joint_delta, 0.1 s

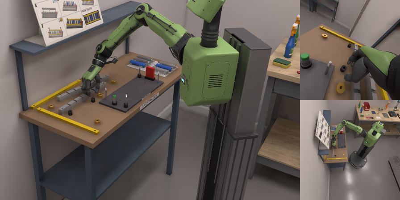R joints -49 109 84 31 87, 446 -455 42, -2 10 -99, 84 55 4, 35, tips 15 22 124, 24 72 126, 6 72 125, -10 40 66. Torso joints 699. Base. Camera 641 1253 964, -25 -84 -49, -97 26 5

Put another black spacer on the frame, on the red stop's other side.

R500501510485504499t500500500m500500500r500500500
